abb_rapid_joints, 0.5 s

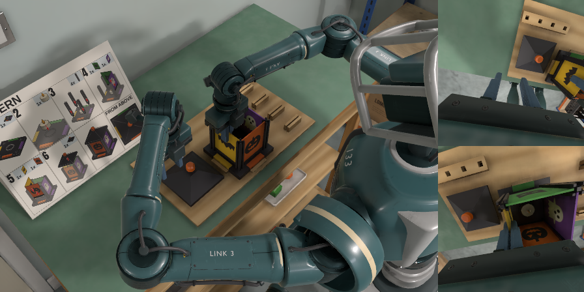R joints 96 6 -94 81 -84 87 -105, 459 44 122, 0 0 -100, -1 -100 0, 2. L joints 102 53 -89 103 -81 98 -129, 450 244 190, 0 0 -100, -1 -100 0, 40. Torso joints 355. Base. Camera -59 594 1050, 43 -44 -79, -72 -70 -1
T_ROB_R: MoveAbsJ [96.1,5.7,-94.3,80.5,-83.6,87.3,-104.9], vmax, fine, tool0;
T_ROB_R: g_MoveTo 2.3;
T_ROB_L: MoveAbsJ [101.7,52.8,-89.1,103.4,-80.8,98.1,-129.3], vmax, fine, tool0;
T_ROB_L: g_MoveTo 39.6;
Set_torso [355.4];
Set_base [0.0,0.0,0.0];

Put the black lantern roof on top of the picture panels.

T_ROB_R: MoveAbsJ [98.0,5.6,-92.8,80.2,-82.1,89.3,-105.2], vmax, fine, tool0;
T_ROB_R: g_MoveTo 22.3;
T_ROB_L: MoveAbsJ [101.8,52.8,-89.1,103.5,-80.8,98.1,-129.3], vmax, fine, tool0;
Set_base [-0.1,0.2,0.0];
